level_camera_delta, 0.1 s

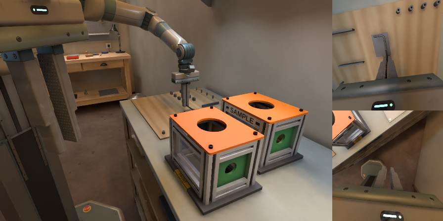R -143 134 219, 1 100 2, -32 2 -95, 17. L 88 370 905, 1 100 -2, -93 0 -38, 4. Base. Camera 422, -1 41 91, 100 3 0

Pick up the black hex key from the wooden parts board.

R521488561511500496501 L496473485490510497496 B500500500
